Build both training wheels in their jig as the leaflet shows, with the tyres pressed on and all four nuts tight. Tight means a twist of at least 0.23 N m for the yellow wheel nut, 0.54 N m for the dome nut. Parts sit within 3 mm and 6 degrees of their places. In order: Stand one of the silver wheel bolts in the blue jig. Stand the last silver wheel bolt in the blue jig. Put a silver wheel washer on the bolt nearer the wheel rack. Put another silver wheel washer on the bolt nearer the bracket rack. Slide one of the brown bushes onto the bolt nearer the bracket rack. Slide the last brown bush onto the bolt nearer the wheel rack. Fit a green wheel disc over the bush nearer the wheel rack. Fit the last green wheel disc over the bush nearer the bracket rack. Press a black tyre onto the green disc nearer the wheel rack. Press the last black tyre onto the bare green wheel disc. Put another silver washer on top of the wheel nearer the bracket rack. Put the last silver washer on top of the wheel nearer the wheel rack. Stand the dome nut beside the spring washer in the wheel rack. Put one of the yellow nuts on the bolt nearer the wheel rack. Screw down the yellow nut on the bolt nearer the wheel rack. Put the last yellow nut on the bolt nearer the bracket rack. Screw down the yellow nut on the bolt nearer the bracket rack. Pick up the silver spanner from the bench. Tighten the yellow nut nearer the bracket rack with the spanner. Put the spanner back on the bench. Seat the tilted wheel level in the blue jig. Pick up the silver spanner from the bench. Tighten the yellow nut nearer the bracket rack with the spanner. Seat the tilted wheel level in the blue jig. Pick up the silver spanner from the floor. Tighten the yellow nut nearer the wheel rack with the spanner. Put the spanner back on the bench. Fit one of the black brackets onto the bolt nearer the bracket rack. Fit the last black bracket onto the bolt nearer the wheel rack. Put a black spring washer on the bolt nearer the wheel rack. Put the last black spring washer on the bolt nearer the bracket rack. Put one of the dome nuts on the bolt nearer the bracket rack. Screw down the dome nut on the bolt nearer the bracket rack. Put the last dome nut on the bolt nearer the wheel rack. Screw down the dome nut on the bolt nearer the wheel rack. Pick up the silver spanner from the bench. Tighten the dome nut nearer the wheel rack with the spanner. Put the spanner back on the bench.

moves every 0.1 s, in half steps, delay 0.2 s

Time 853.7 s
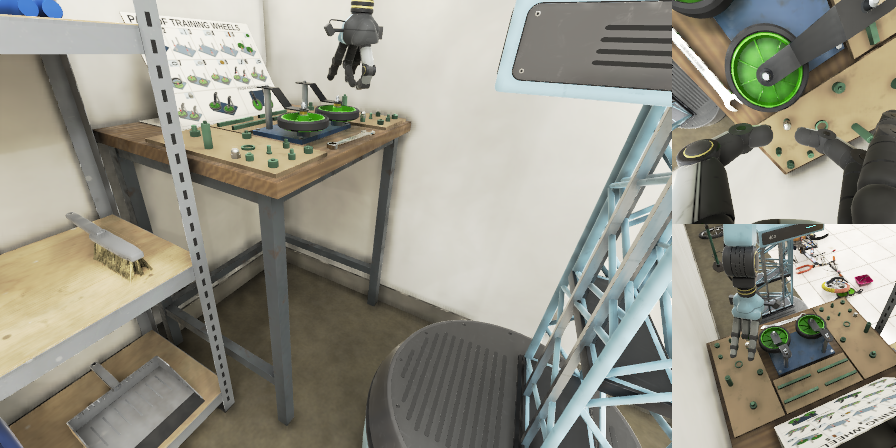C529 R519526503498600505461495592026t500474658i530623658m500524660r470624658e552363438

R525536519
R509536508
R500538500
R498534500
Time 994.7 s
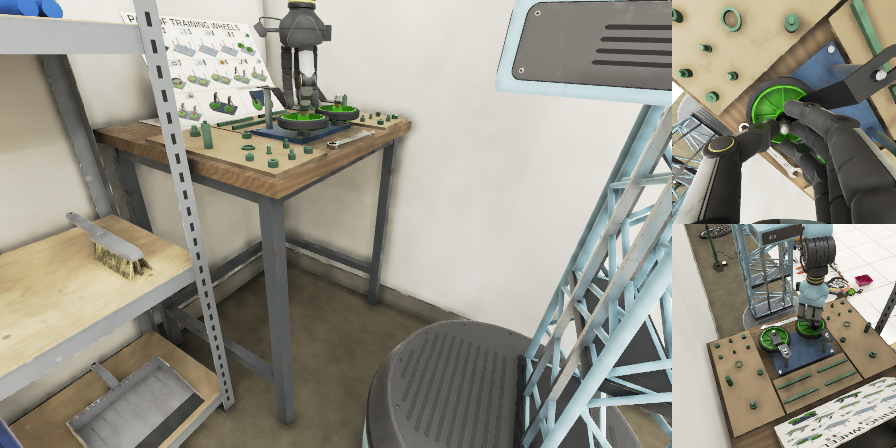C529 R483526456500600500475500597013t500483675i530508677m500519678r470506677e528360412

R500500500500548500500
R498500500500560500500
R500500500500558500500
R502500500500538500500
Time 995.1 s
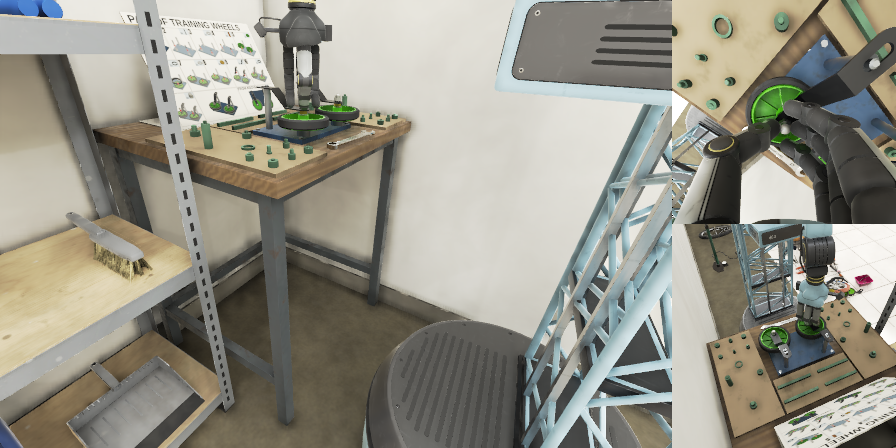C529 R483526456500600500496500600013t500483675i530508677m500519678r470506677e525360409

hold
R500500500
hold
hold
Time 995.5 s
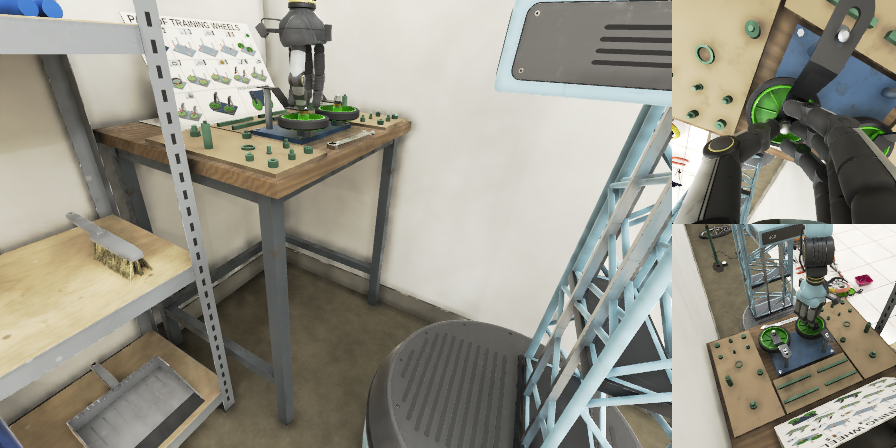C529 R483526456500600500518500598013t500483675i530508677m500519678r470506677e524361407

R500500500500524500500
R500500500500548500500
R500500500500562500500
R500500500500558500500
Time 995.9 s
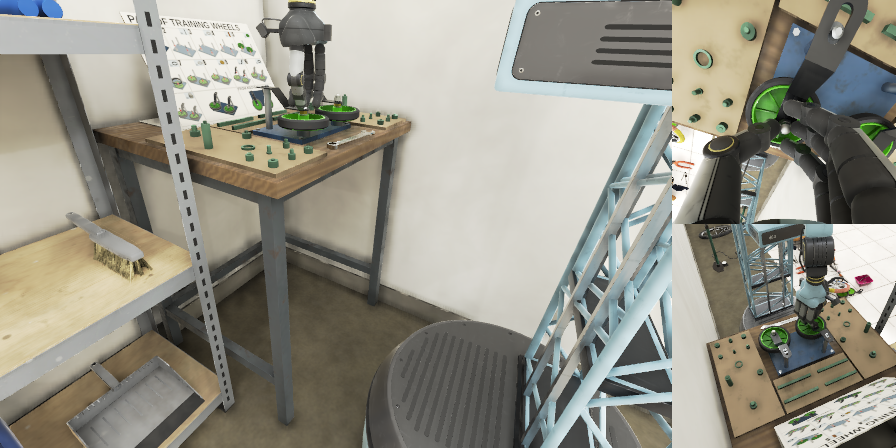C529 R483526456500600499533500594013t500483675i530508677m500519678r470506677e523361406

R500500500500538500500
R500500500
hold
hold
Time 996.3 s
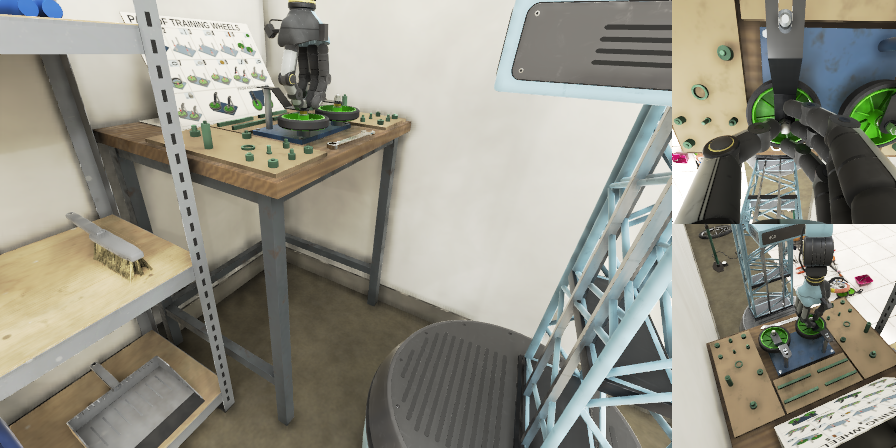C529 R483526456500600499558501581013t500483675i530508677m500519678r470506677e520361403

R500500500500528498500
R500500500500558498500
R498500500500574500500
R500500500500570500500
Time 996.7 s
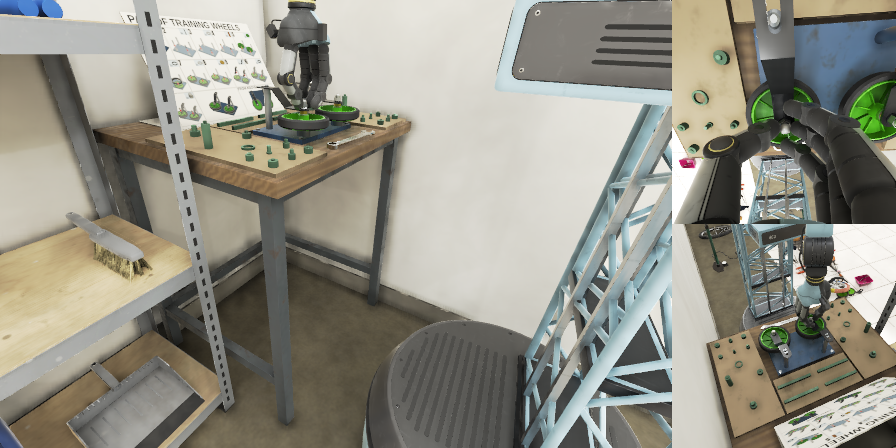C529 R483526456501600499572500569013t500483675i530508677m500519678r470506677e518362401

R502500500500546500500
hold
hold
hold
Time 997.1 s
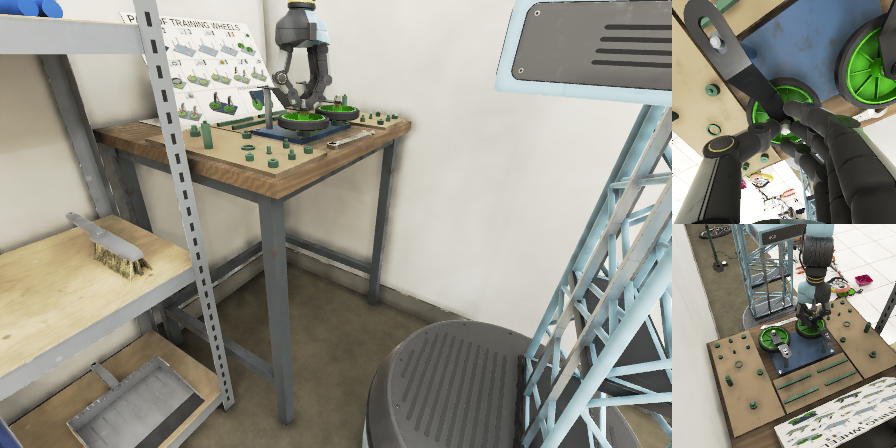C529 R483527455500600499591500541013t500483675i530508677m500519678r470506677e515363397

hold
R500500500500528500500
R500500500500558500500
R498500500500574500500
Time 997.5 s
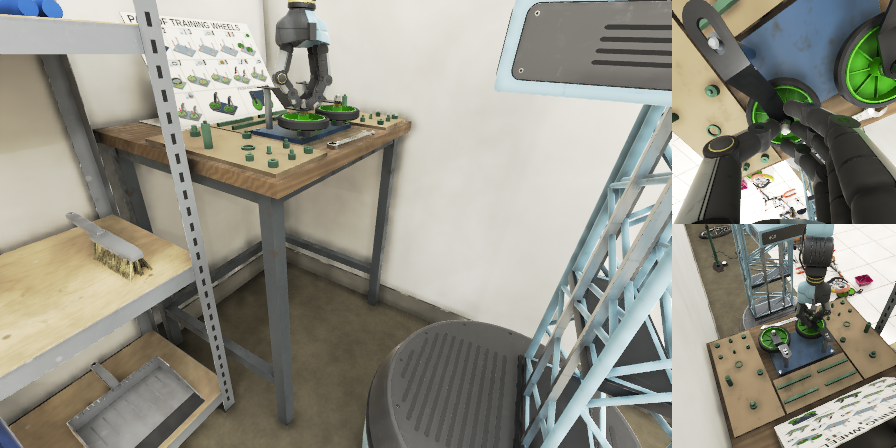C529 R483526456500600499593500536013t500483675i530508677m500519678r470506677e515363397

R500500500500570500500
R502498500500544500500
hold
R500500500
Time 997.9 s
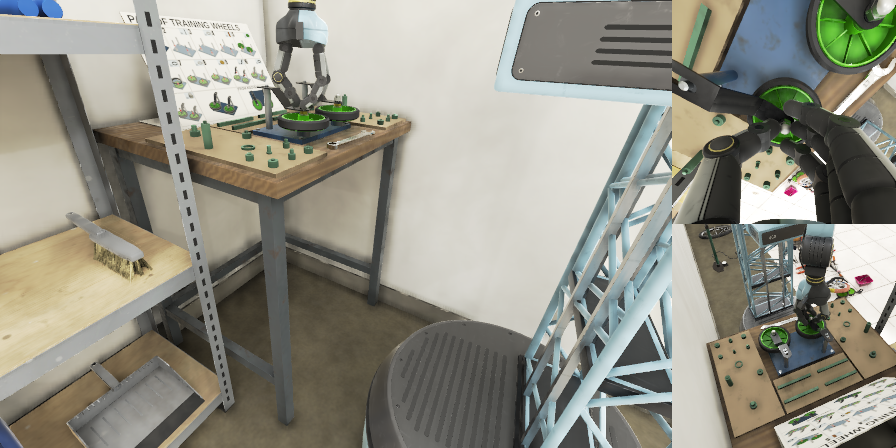C529 R483526455500600499600500492013t500483675i530508677m500519678r470506677e511365392

Rm500494498
hold
hold
R500500500500526500500
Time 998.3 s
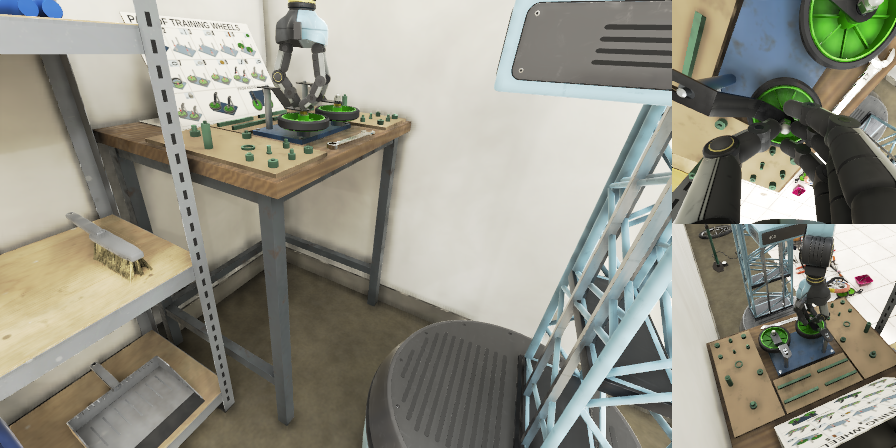C529 R483526455500600499600500491013t500483675i530508677m500519678r470506677e510365391

R500500500500550500500
R500500500500562500500
R502500500500558500500
R502500502500536500500
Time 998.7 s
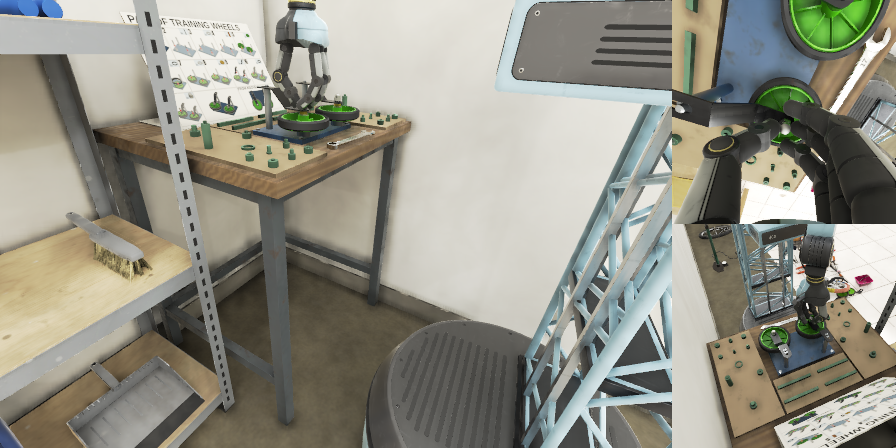C529 R483526455499600499593500464013t500483675i530508677m500519678r470506677e508367388

R502500500500514498500
R500500500
hold
hold
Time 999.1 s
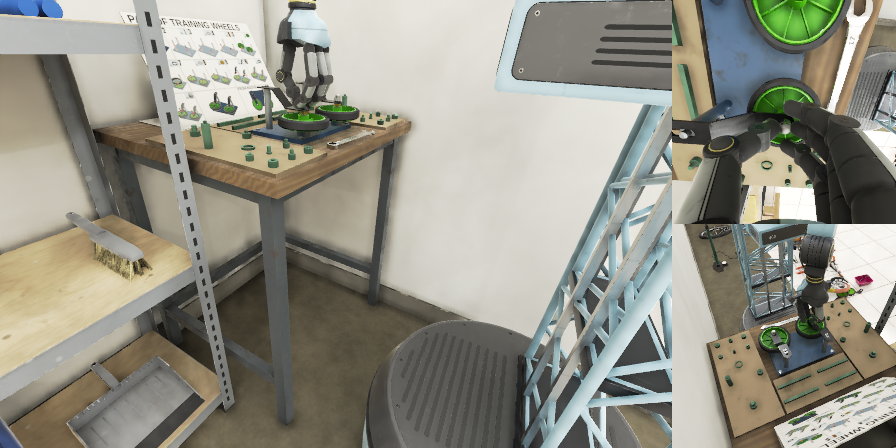C529 R483526455500600499586500449013t500483675i530508677m500519678r470506677e506368386

R500500500500524500500
R500500498500548500500
R500500498502560500500
R500500500502558500500
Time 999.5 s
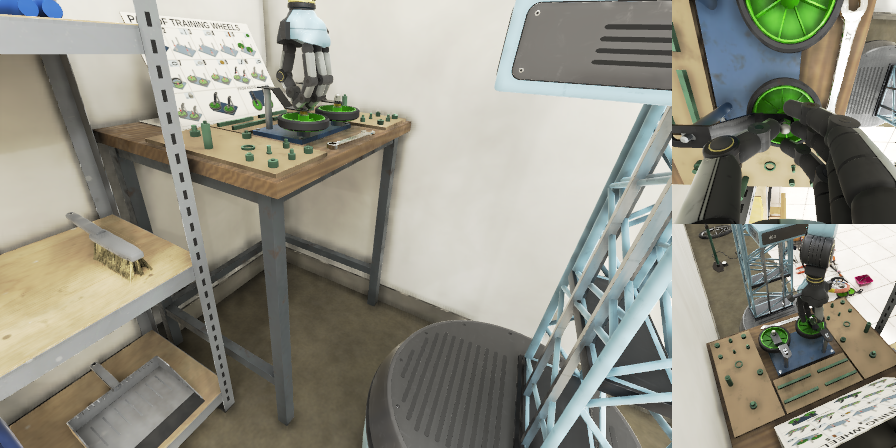C529 R483526455500600499577500436013t500483675i530508677m500519678r470506677e504369384

R502500500500538500500
hold
R500500500
hold
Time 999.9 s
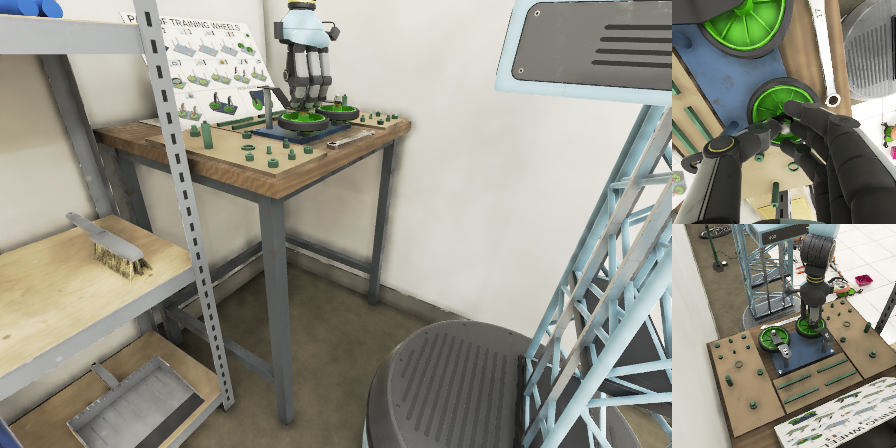C529 R483526455500600500557500418013t500483675i530508677m500519678r470506677e502371381

hold
R500498500t500502500m500497499
Rt500499500m500499500
R500496500i500501500m500501500r500501500
hold
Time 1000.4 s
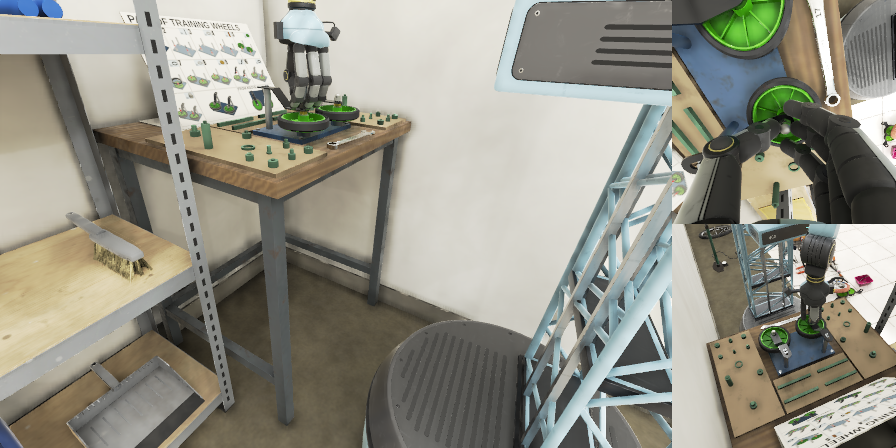C529 R483526455500600500557500418013t500482676i530508677m500519678r470506677e502371381

R500496500t500499500i500502500m500502500r500502500
R500496500i500502500m500502500r500502500
R500496500t500495500i500506500m500505500r500506500
R502496500500494500500t500491500i500513501m500508500r500513501
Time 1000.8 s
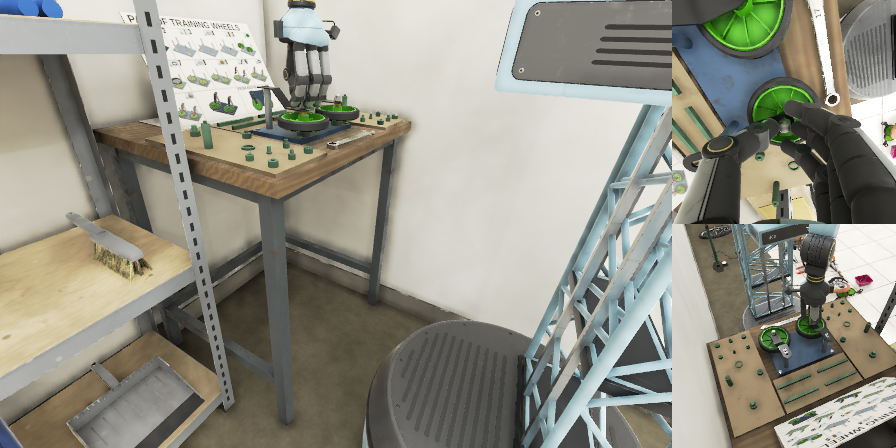C529 R482526455500600500557500418016t500481676i530509677m500520678r470507677e502371380

R502498500500460500500i500514501m500506500r500516501
R502500500500420500500t500495500m500503500
R500500502500398500500t500499500
R500498502500394500500m500498500
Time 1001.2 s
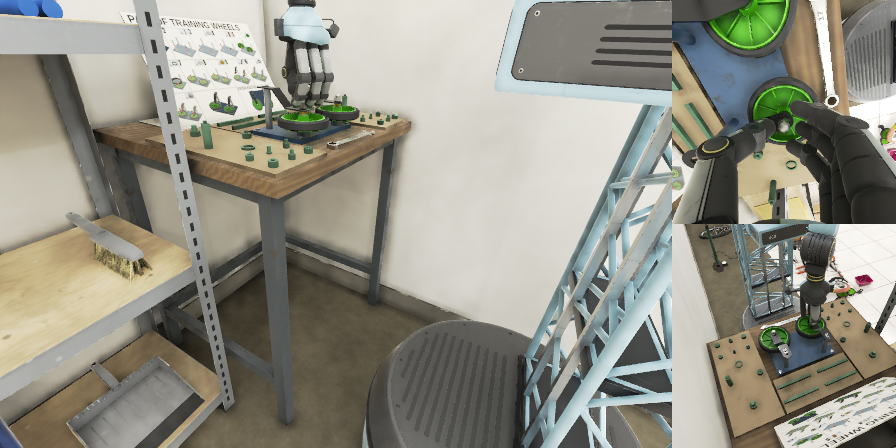C529 R483525455500600500571500429030t500474676i530521678m500527678r470520678e505368383

R500498500500394500500
R500500500500392502500m500498500
R500500498498390500500
R500498500500390500500
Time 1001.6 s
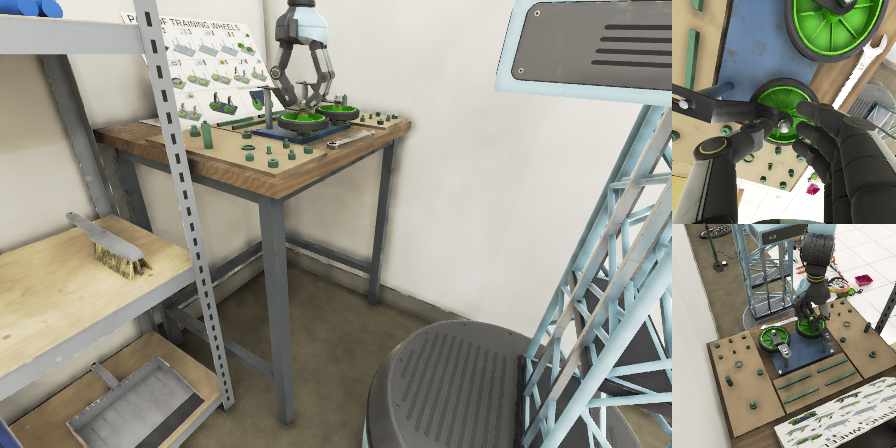C529 R483525455500600500600500497029t500473676i530524678m500526678r470524678e512364392

R500498500500390500500
R500498500500390502500
R502500500498390500500
R502500500498390500500
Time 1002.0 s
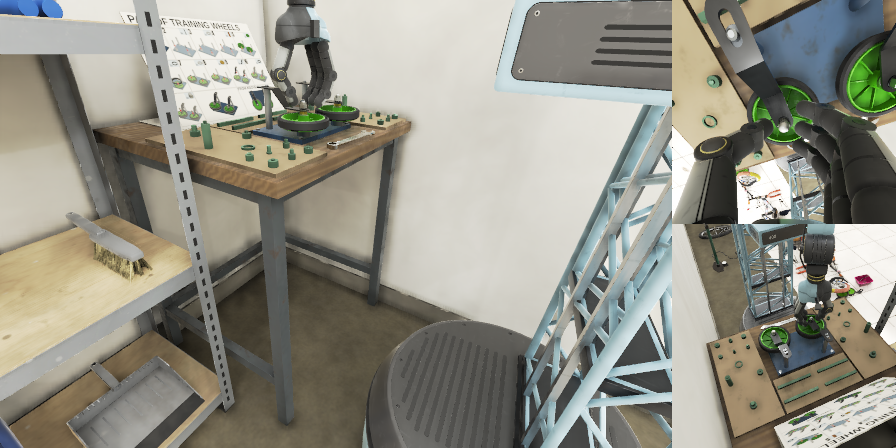C529 R483525456500600500573500569028t500473676i530524678m500525678r470524678e519361400

R500500500500390500500
R498500500500390502500
R498500500500390500500
R502500502498390500500
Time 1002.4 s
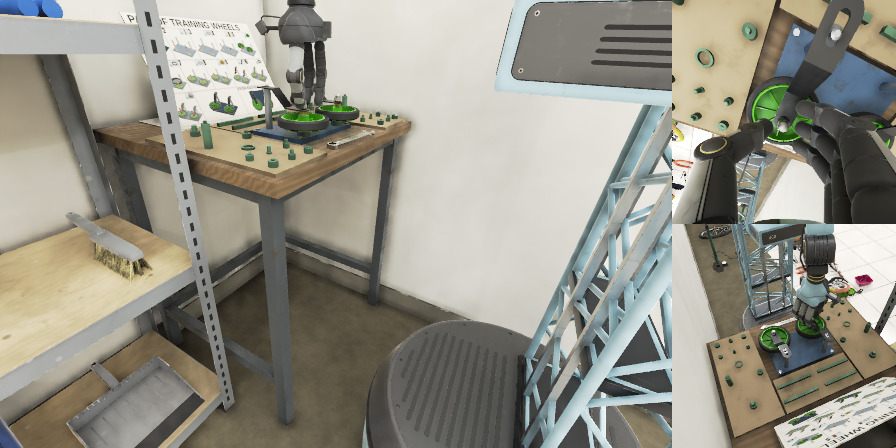C529 R483525456500600500503500600028t500473676i530524678m500525678r470524678e526360408

R502500500498390500500
R502500500500390500500
R500500498500390500500
R498500498500390500500
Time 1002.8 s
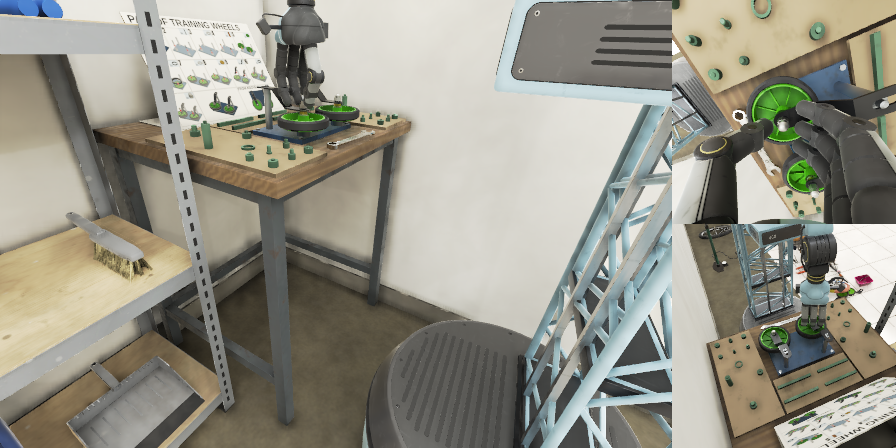C529 R483525456501600500431500573028t500473676i530524678m500525678r470524678e532359416

R500500500498390500500
R500500500498390500500
R502500502500390500500
R502500502500390502500
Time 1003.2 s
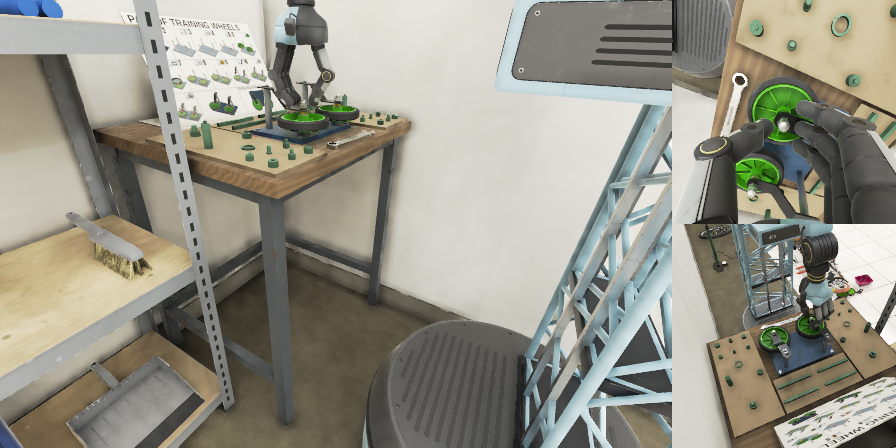C529 R482525456501600501400501503028t500473676i530524678m500525678r470524678e539360424

R500500500500390500500
R500500500500390500500e539514549
R498500500500390500500
R502500500498390500500
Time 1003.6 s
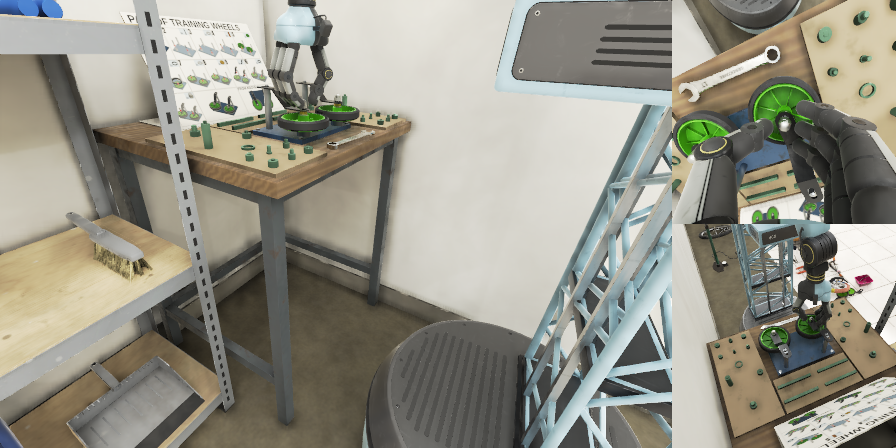C529 R482525456500600501427501431028t500473676i530524678m500525678r470524678e546362432

R500500500498390500500
R500500498500392500500
R500500500500396502500
R502500500500396500500m500499500
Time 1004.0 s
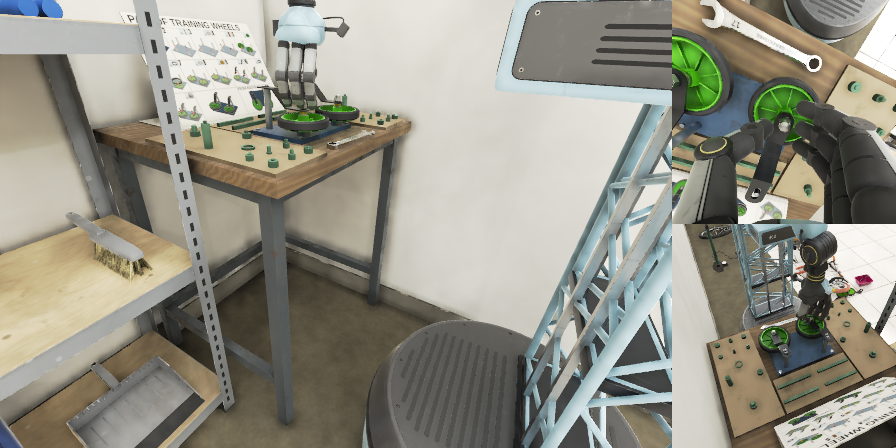C529 R482525455500600500497500400028t500473676i530524678m500525678r470524678e553365442

R500502502500422500500t500504500i500496500m500496500r500497500
R498502500500460500500t500505500i500495500m500495500r500496500
R498504498i500495500m500495500r500496500
Rt500505500i500495500m500495500r500496500
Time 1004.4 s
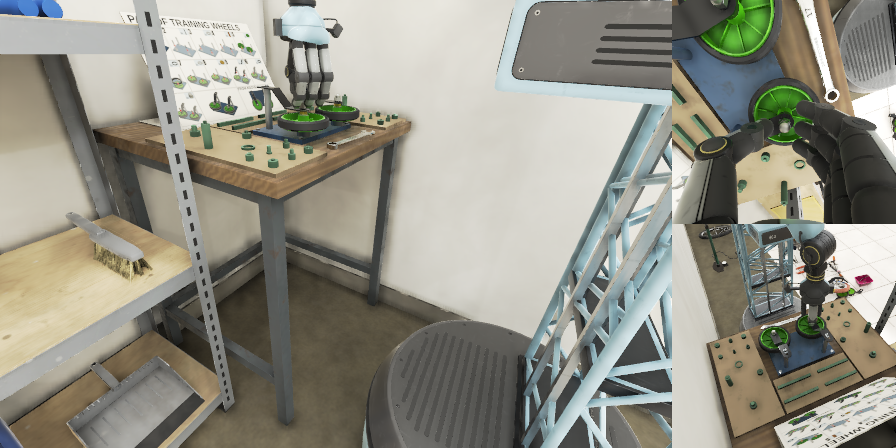C529 R483525456500600500556500417025t500475676i530523678m500523678r470523678e559369448

R502504500t500505500i500495500m500495500r500496500
Rt500505500i500495500m500495500r500496500
R500504500t500505500i500495500m500499500r500496500
Rt500499500i500495500r500496500
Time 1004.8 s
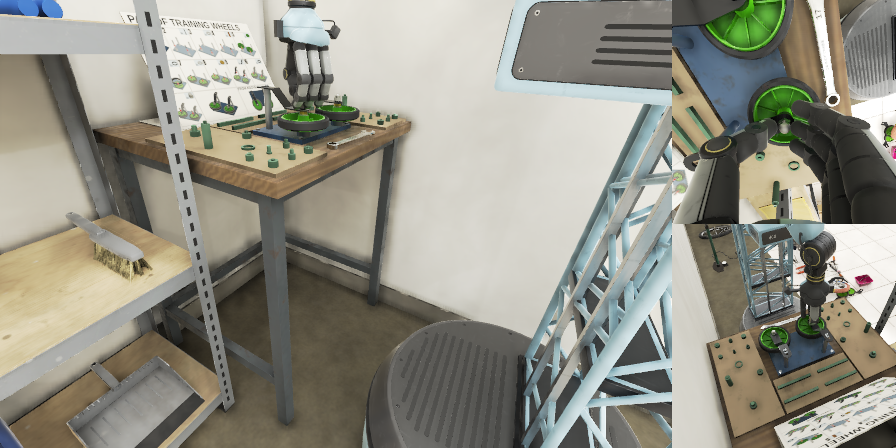C529 R483526455500600500557500418014t500480676i530517678m500518678r470518678e558369448

R500504500500524500500t500499500i500495500r500496500
R500502498500562500500i500495500r500495500
R498500498500590500500i500495500r500495500
R500500500500598500500m500499499r500495500
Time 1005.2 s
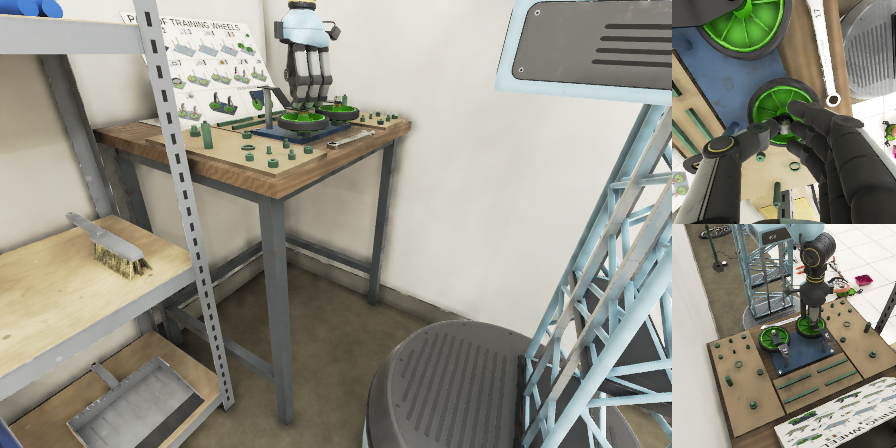C529 R483527456500600500548500412015t500480676i530511678m500519679r470514678e556368446

R500500502500574500500r500495500
R500500500500538500500t500503499i500499499m500496499r500500499
R500500500t500506498i500498499m500495499r500500499
Rt500507498
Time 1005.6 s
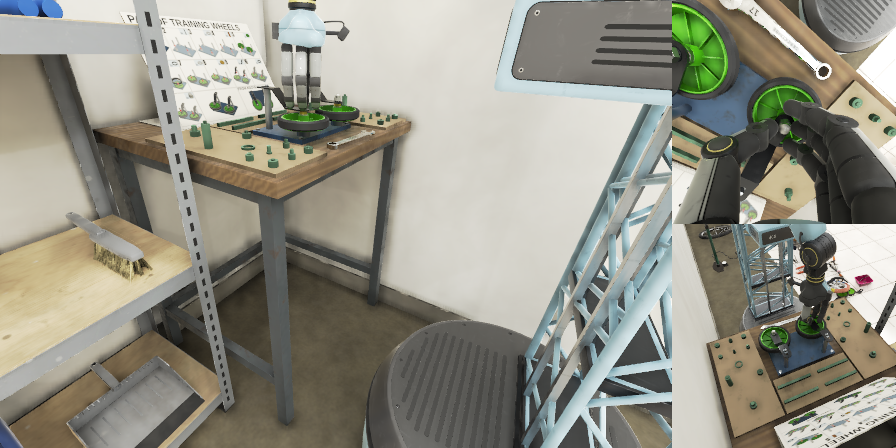C529 R482527455500600500492500400016t500480676i530507678m500519678r470508678e551365440

Rm500495498
R500500500500508500500m500494498r500499500
R500500498500542500500i500499500
R500500498500576500500
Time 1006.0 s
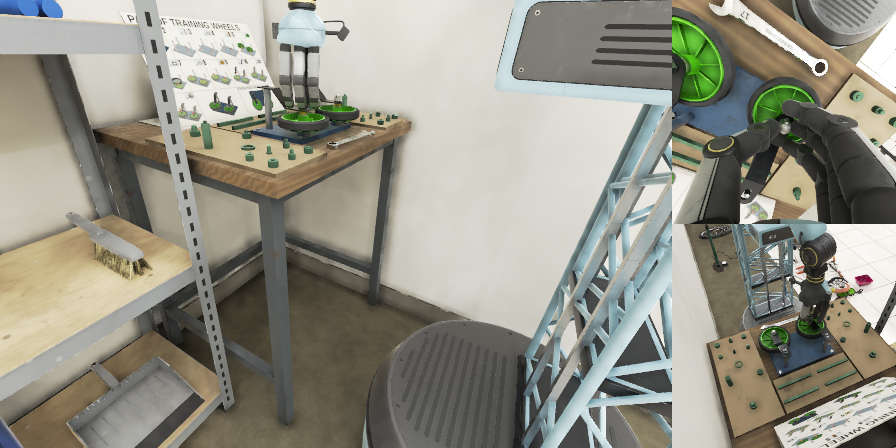C529 R482526456500600500490500401013t500482676i530506677m500519679r470509677e551365440

R500500498500594500500m500493498
R500500500500590500500
R500500500500556500500
R500500502
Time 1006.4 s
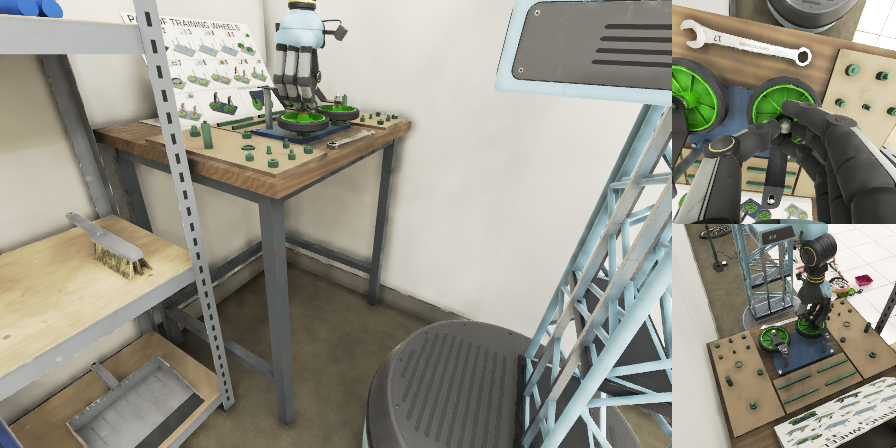C529 R482527456499600500441500419012t500483675i530505677m500518678r470508677e545362433

R500500500500502500500
hold
hold
R500500500
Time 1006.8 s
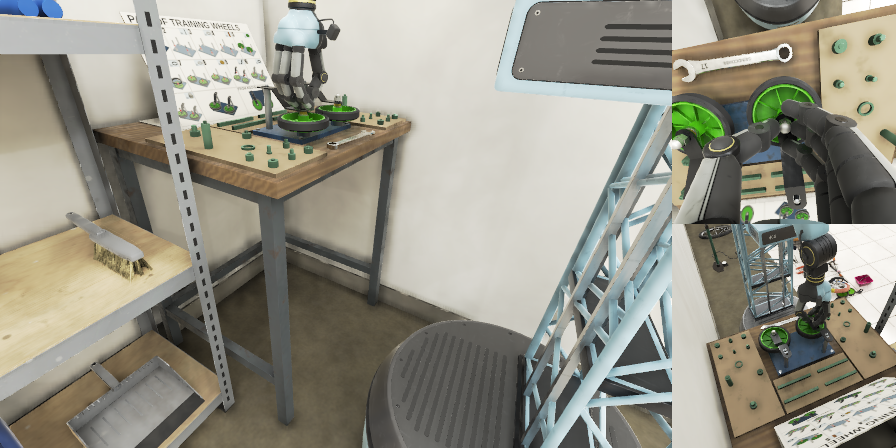C529 R482527456499600500429500430012t500483675i530505677m500518678r470508677e545362432

R500500500500506500500
R500500500500532500500
R500500500500558500500
R500500500500572500500
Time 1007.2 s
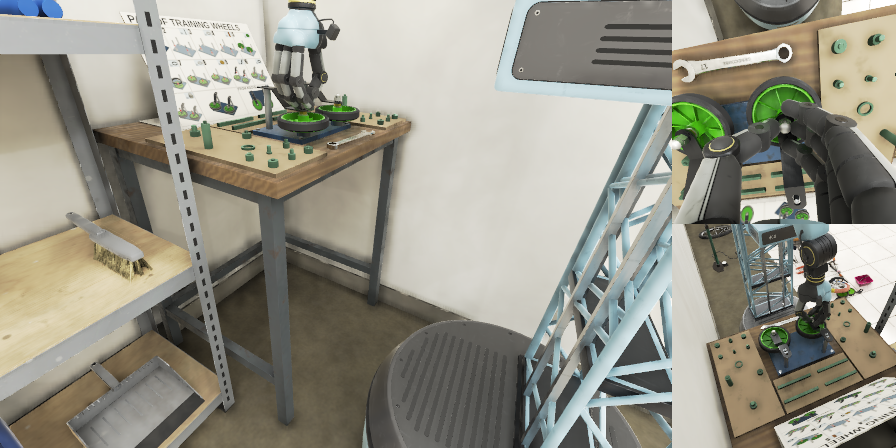C529 R482526456500600500426500432012t500483675i530505677m500518678r470508677e544362431

R500500500500568500500
R500500500500542500500
hold
R502500502500502498500
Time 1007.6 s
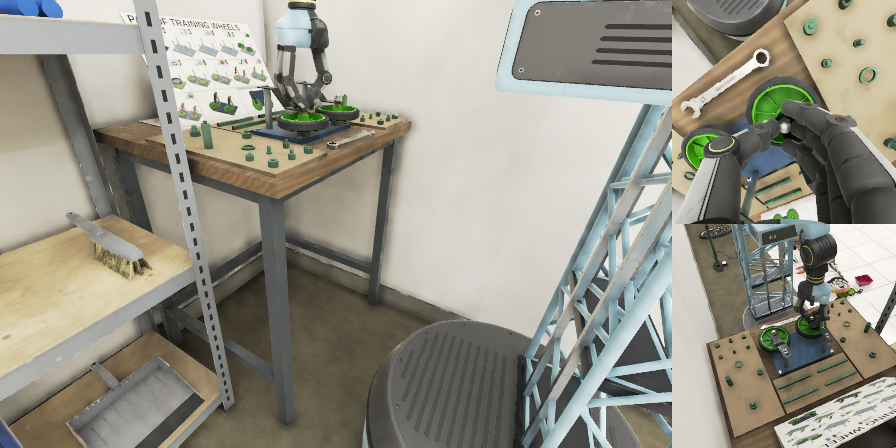C529 R482526456500600500404500472012t500483676i530505677m500518679r470508677e540361427

R500500500
R500500498500500500500
hold
R500500500
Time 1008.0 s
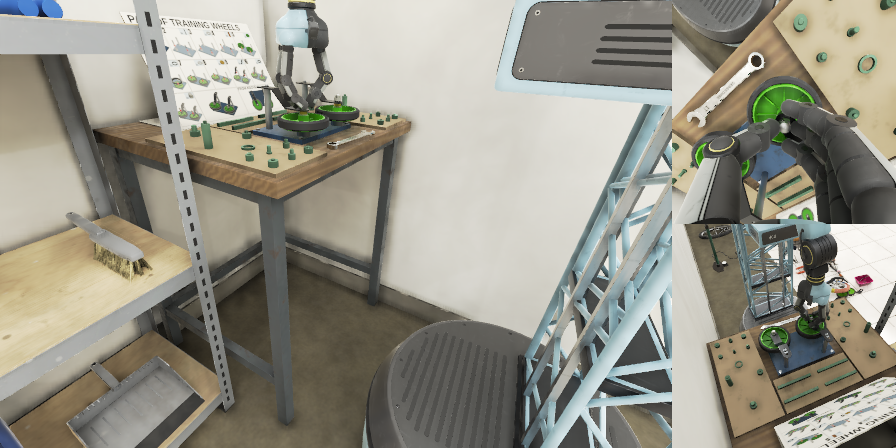C529 R482526456500600500403500475013t500482676i530505677m500518679r470508677e540361426

Rt500502499m500497499
Rt500499500m500501500
R500498500i500501500r500501500
R500496500t500499500m500501500
R500496500t500499500i500502500m500501500r500502500
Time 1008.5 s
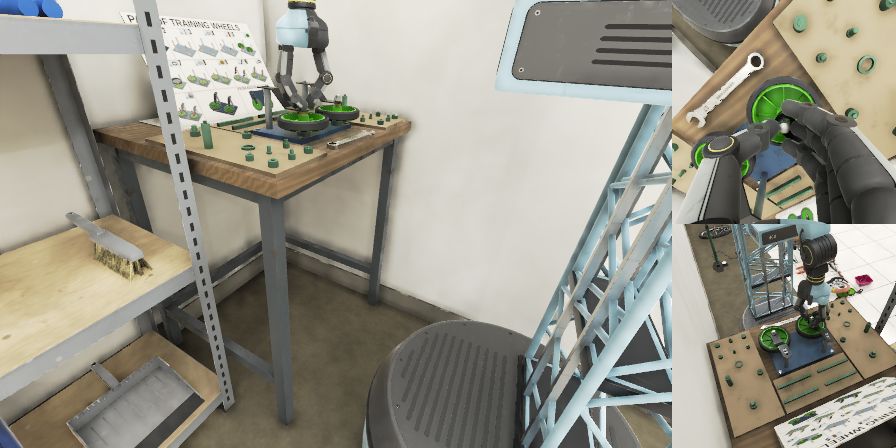C529 R482526456500600500403500475015t500481676i530505677m500520679r470508677e540361426

R500496500t500498500i500503500m500502500r500503500
R500496500t500494500i500507500m500505500r500507500
R500496500t500492500i500514501m500507500r500513501
R500484500500492500500t500492500i500516501r500513501
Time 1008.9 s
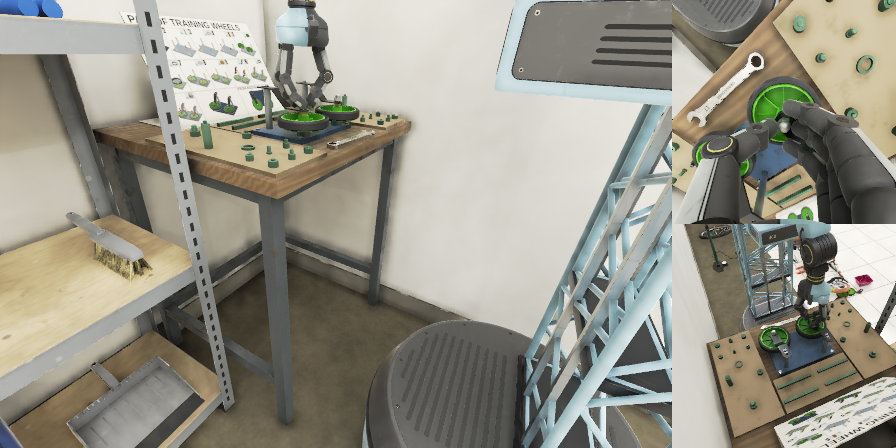C529 R482525456500600500403500475019t500479676i530508677m500522679r470511677e540360426

R502466502500478500500t500495500i500513501m500503499r500510501
R514462521500472500500t500499500m500500499
R533474549500474500500m500498499
R547488573500480500500
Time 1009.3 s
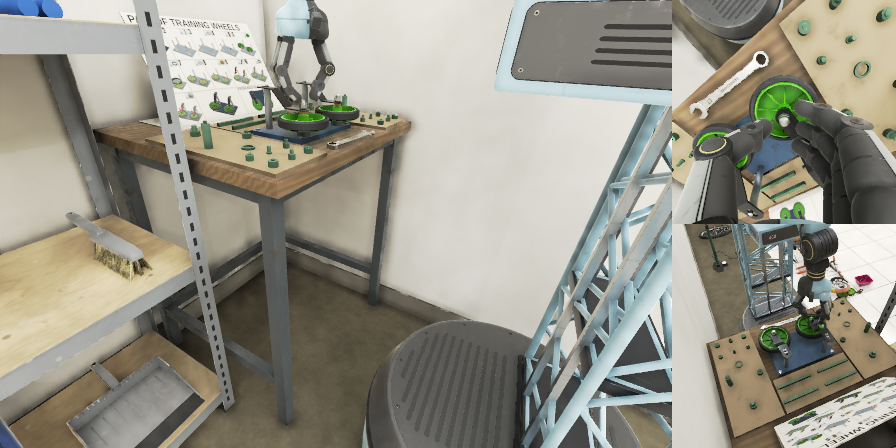C529 R483520457500600501407500463031t500472676i530524678m500527678r470524678e545358425

R551492580500480500500
R547494573500484500500
R540500563500488500500
R536504556500492500500
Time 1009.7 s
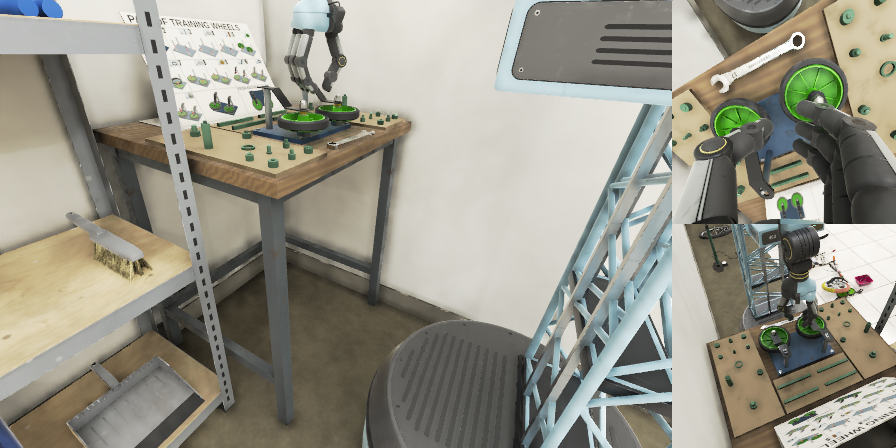C529 R493518472500600501413500451029t500473676i530524678m500525678r470525678e554358432

R536504556500492500500
R538504557500492498500
R538504557500492498500
R528508542500494500500
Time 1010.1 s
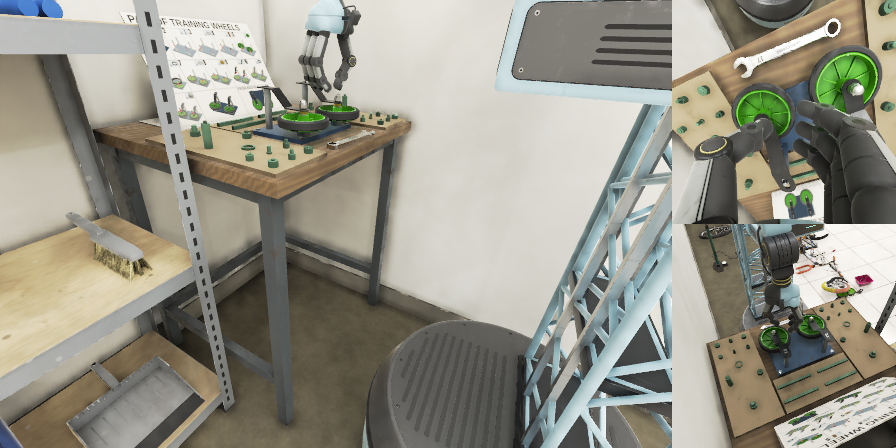C529 R500519484500600500416500445029t500473676i530525678m500525678r470525678e559361438

R516516522
R505520505
R500522500
R502520500
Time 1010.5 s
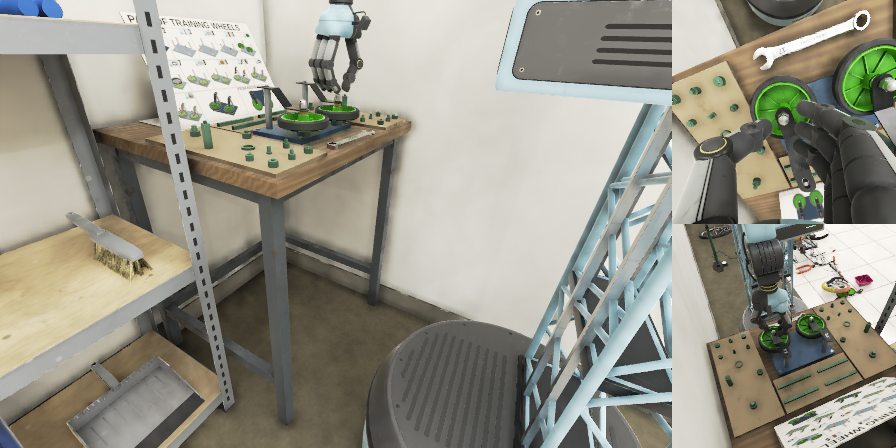C529 R504522489500600500418500443029t500473676i530525678m500525678r470525678e561363442

R502516500
R500512500
R498512500
R498510500
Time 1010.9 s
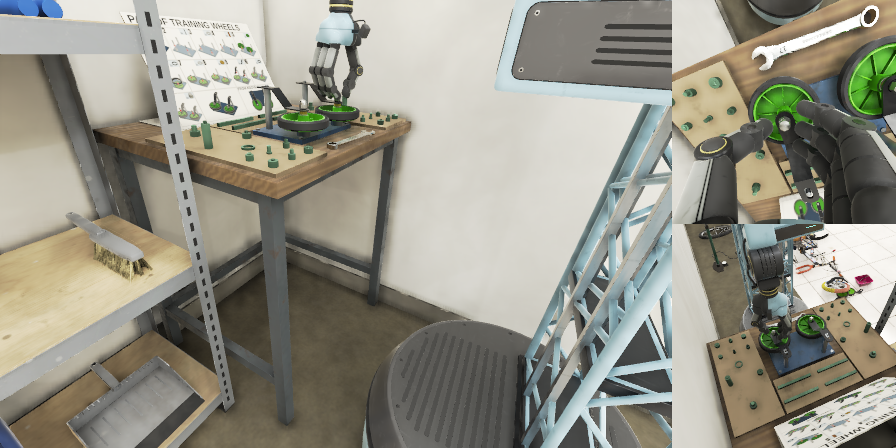C529 R504525489500600500418500443029t500473676i530525678m500525678r470525678e560365444

hold
hold
hold
hold
Rt500502500i500497500m500499500r500498500
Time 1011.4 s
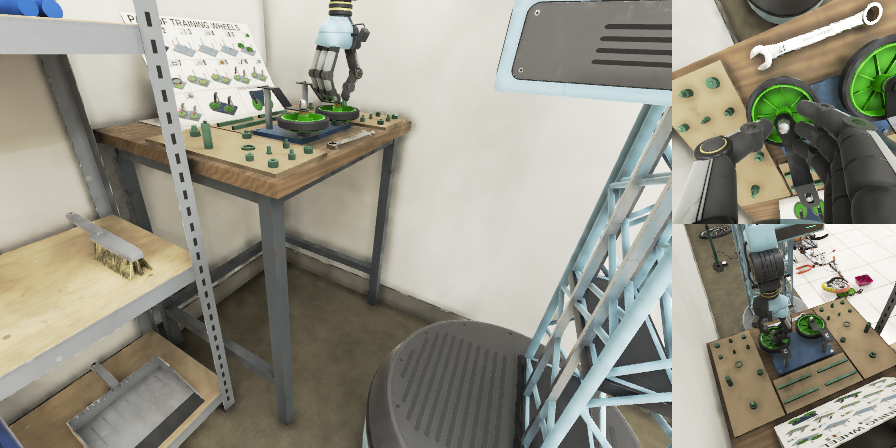C529 R504526489500600500418500443029t500473676i530525678m500525678r470525678e559366444

Rt500505500i500494500m500496500r500495500
Rt500505500r500495500
Rt500505500i500494500m500496500r500495500
Rt500505500i500494500m500496500r500495500
Rt500505500i500494500m500496500r500495500
Rt500505500i500494500m500496500r500495500
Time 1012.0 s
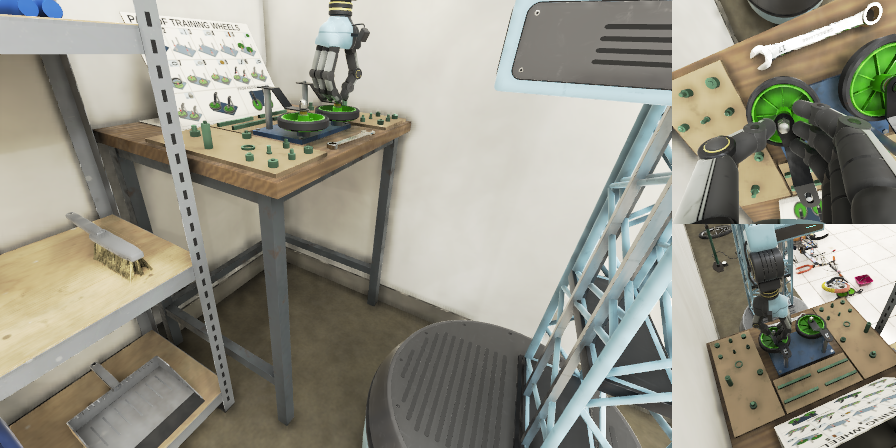C529 R504526489500600500418500443020t500478676i530518678m500521678r470519678e559366444

Rt500502500i500494500m500496500r500495500
Rt500499500i500494500m500501500r500495500
Rt500499500i500494500r500495500
Rm500501500r500494500
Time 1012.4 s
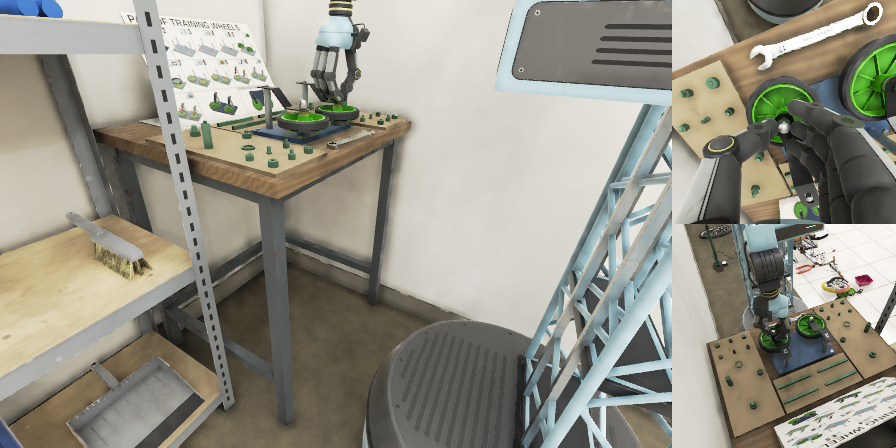C529 R504526489500600500418500443014t500481676i530511679m500518678r470514678e559366444

Rt500503499i500499499m500499500r500499500
R500500498t500506498i500499498m500497499r500499499
Rt500507498i500498499m500496499
Rt500506498
